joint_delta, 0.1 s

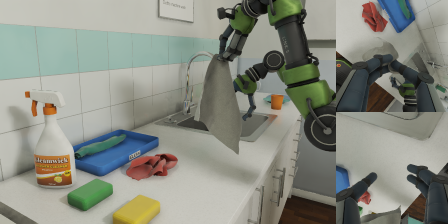R joints -8 13 111 15 -72 169, 613 -98 131, 20 16 -97, -90 -37 -24, 60, tips 0 -39 146, 12 38 147, -12 38 147. L joints -6 27 133 22 -95 156, 592 120 356, 49 -9 -87, 65 -62 43, 0, tips 0 6 141, 12 -7 144, -12 -6 143. Torso joints 694. Base. Camera 281 896 381, 53 -81 -24, -84 -55 1

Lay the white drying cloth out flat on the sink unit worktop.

R535467514628542476501t500500500i500500500m500500500 Lt500486493i500513494m500511495 B500500500
